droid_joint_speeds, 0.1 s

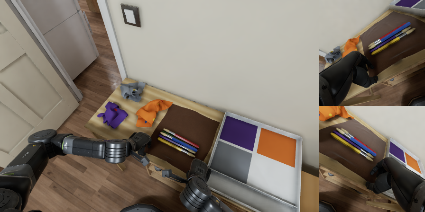R joints 50 44 -74 127 23 -81 80, 400 -114 856, 1 10 -99, 100 0 1, 14, tips 15 27 124, 15 67 126, 6 43 74, -10 40 66, -21 39 60. L joints 44 41 -67 126 21 -85 75, 402 103 859, 1 -10 -99, -100 0 -1, 13, tips 15 -27 125, 15 -66 125, 6 -44 74, -10 -40 66, -22 -39 59. Torso joints 311. Base. Camera 182 -123 1613, 50 31 -81, 47 -88 -5

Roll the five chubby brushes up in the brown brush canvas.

[0.00, 0.00, 0.00, -0.01, 0.00, 0.01, 0.00, 0.85, 0.000, 0.000, 0.000, 0.000, 0.000, 0.000, 0.000, 0.000, 0.000, 0.000, 0.000, 0.000, 0.000, 0.000, 0.000, -0.02, 0.00, -0.01, -0.01, -0.02, 0.02, 0.00, 0.86, 0.000, 0.000, 0.000, 0.000, 0.000, 0.000, 0.000, 0.000, 0.000, 0.000, 0.000, 0.000, 0.000, 0.000, 0.000, 0.000, 0.000, 0.000, 0.00]
